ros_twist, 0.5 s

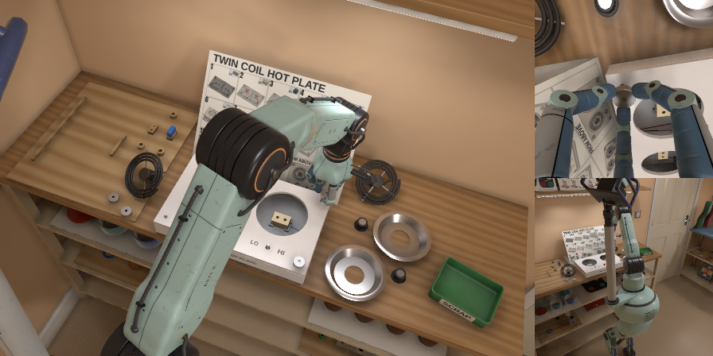R 498 -165 106, 1 0 -100, -77 64 -1, 22, tips 0 -19 145, 17 9 145, -16 9 145. Base. Camera -177 -218 1030, 57 17 -80, 35 -94 5

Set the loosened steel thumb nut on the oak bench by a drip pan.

twist: {linear: {x: -0.054, y: -0.137, z: -0.104}, angular: {x: 0.01, y: -0.01, z: -1.55}}
gripper: {position: 0.007}
thumb: {thumb_x: 0.000, thumb_y: 0.009, thumb_z: -0.005}
index: {index_x: -0.012, index_y: -0.006, index_z: -0.007}
middle: {middle_x: 0.009, middle_y: -0.007, middle_z: -0.006}
cmd_vel: {linear: {x: 0.000, y: 0.000}, angular: {z: 0.000}}
